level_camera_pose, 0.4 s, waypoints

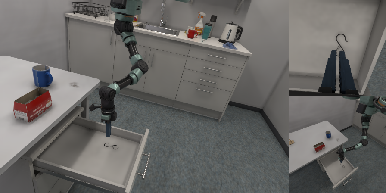R -81 669 753, 10 99 -2, 21 0 98, 6. Camera 763, 8 48 87, 99 -17 0
R480667438510599498521500598006

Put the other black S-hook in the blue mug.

R479670438511599497522500598018
